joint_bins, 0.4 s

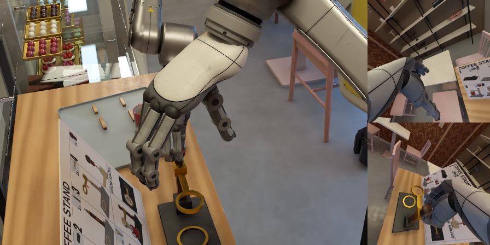R joints 101 87 -117 126 -104 24 -155, 474 -245 196, 0 0 -100, 77 64 0, 26, tips 15 29 134, 26 71 135, 7 70 135, -11 43 71. L joints 88 44 -43 105 66 -109 69, 663 93 506, 0 0 -100, -100 0 0, 104, tips 9 10 133, 25 -112 135, 7 -113 135, -11 -113 131. Torso joints 833. Base. Camera 921 519 899, -42 -69 -58, -83 56 -7

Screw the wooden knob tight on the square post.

128 128 128 128 128 128 128 20 130 140 125 127 123 127 127 123 126 128 128 126 128 128 128 128 128 128 128 255 128 128 128 128 128 128 128 128 128 128 128 128 128 128 128 128
